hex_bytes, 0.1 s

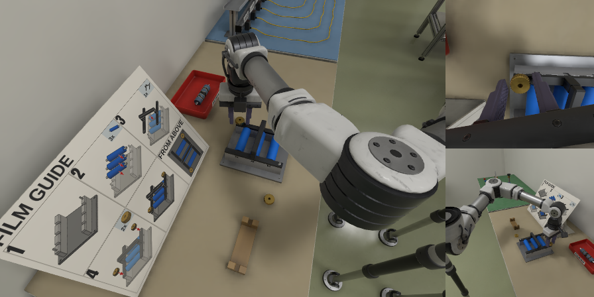R 32 507 451, 0 100 0, 100 0 -8, 37. Base. Camera 576, -3 82 56, 100 4 0

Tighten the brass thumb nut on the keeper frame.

800800800800800800FFF800800800
